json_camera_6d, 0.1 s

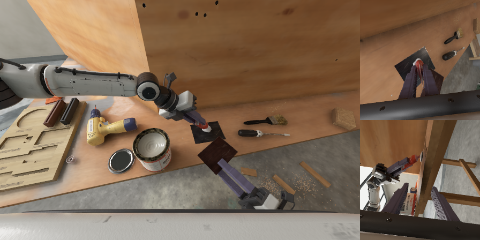R 147 171 442, -64 -60 48, 0 62 78, 61. L 83 9 495, 66 39 65, 75 -25 -61, 15. Base. Head 0 52. Camera 1364, 0 -62 -78
{"right": {"position": [0.147, 0.171, 0.442], "rotation": [0.767, -0.502, 0.401, 0.000, 0.624, 0.782], "gripper": 0.061}, "left": {"position": [0.083, 0.009, 0.495], "rotation": [0.077, -0.888, 0.454, 0.749, -0.249, -0.614], "gripper": 0.015}, "base": [0.000, 0.000, 0.000], "head": [0.000, 0.901]}

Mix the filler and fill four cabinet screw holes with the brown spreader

{"right": {"position": [0.147, 0.172, 0.442], "rotation": [0.767, -0.502, 0.400, 0.000, 0.624, 0.782], "gripper": 0.061}, "left": {"position": [0.083, 0.005, 0.489], "rotation": [0.077, -0.888, 0.454, 0.748, -0.249, -0.615], "gripper": 0.014}, "base": [0.000, 0.000, 0.000], "head": [0.000, 0.900]}
